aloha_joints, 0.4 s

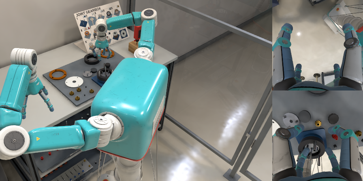R joints 92 101 -95 114 -76 78 22, 374 -457 989, 0 0 -100, -99 -13 0, 71, tips 0 -47 123, 39 0 123, 0 38 123, -38 0 123. L joints 98 76 -46 115 -54 115 -16, 321 270 1206, 0 0 -100, 0 -100 0, 126, tips 0 73 123, 73 0 123, 0 -73 123, -73 0 123. Torso joints 431. Base. Camera -266 888 1947, 21 -74 -64, -94 -33 6
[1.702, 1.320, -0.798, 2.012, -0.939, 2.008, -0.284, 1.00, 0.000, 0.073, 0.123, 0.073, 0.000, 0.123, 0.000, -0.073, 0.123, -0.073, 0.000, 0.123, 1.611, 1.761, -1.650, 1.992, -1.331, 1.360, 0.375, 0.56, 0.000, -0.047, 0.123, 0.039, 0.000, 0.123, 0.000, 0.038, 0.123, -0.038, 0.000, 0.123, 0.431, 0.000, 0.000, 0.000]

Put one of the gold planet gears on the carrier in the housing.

[1.703, 1.318, -0.799, 2.011, -0.939, 2.009, -0.284, 1.00, 0.000, 0.073, 0.123, 0.073, 0.000, 0.123, 0.000, -0.073, 0.123, -0.073, 0.000, 0.123, 1.556, 1.709, -1.782, 1.982, -1.418, 1.183, 0.396, 0.33, 0.000, -0.029, 0.123, 0.026, 0.000, 0.123, 0.000, 0.026, 0.123, -0.026, 0.000, 0.123, 0.431, 0.000, 0.000, 0.000]
